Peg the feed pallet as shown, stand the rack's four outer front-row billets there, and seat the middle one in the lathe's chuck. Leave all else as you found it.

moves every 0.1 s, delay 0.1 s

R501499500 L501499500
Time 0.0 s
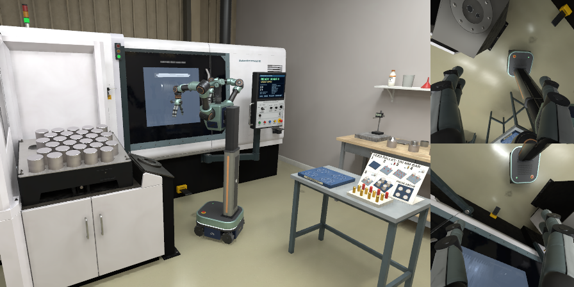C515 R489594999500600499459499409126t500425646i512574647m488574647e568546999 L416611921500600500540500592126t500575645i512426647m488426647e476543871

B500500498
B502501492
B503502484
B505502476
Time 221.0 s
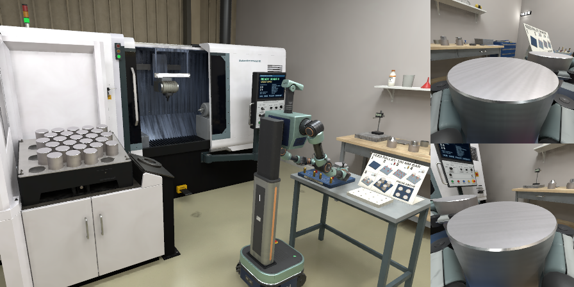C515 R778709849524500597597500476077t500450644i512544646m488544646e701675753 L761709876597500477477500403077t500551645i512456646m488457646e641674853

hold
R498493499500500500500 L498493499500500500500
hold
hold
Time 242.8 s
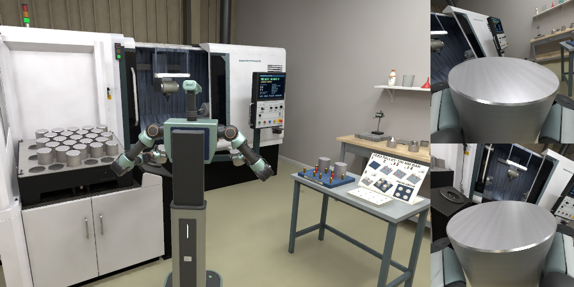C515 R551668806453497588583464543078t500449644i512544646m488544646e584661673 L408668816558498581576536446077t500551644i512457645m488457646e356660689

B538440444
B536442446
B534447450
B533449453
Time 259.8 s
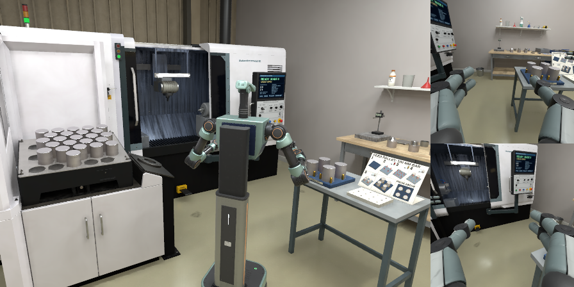C515 R650659817481499598598500519095t500443645i512555647m488555647e641673685 L554659861585500552552500415095t500557645i512444646m488445646e462673764

B486520524
B479528533
B473536542
B467542550
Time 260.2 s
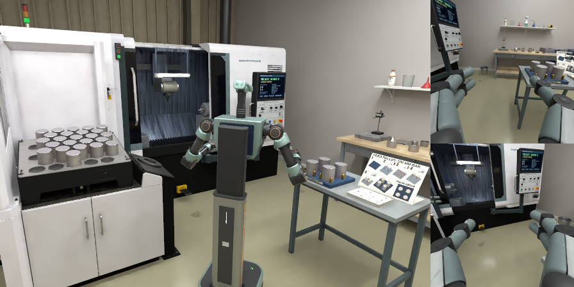C515 R637660823475499597597501525095t500443645i512555647m488555647e635673689 L538659861582501557557500418095t500557645i512444646m488445646e450673758

B463547557
B460549561
B457553566
B456555569
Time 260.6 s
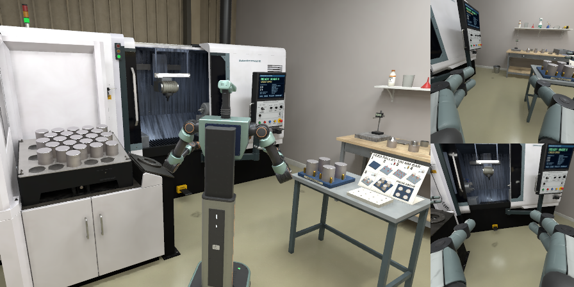C515 R594659829461499592592500539095t500443645i512555647m488555647e614673696 L491659851572501569569500428095t500557645i512444646m488445646e421673736

B455557571
B454556571
B453557571
B455555569
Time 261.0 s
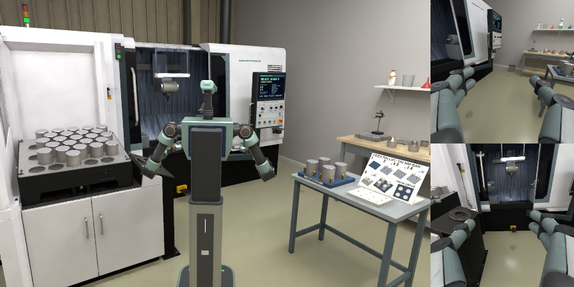C515 R541659828443500582582500557095t500443645i512555647m488555647e587673702 L436659829557501582582500443095t500557645i512444646m488445646e390673703

B460550562
B463547558
B467542552
B472536545
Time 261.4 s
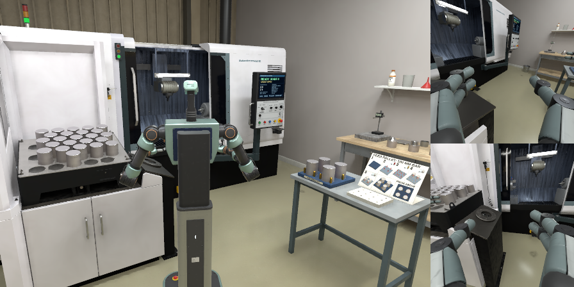C515 R493659817429500571571500571095t500443645i512555647m488555647e561673702 L389659798541500591591500459095t500557645i512444646m488445646e368673667

B478529536
B484522527
B490514517
B496507508
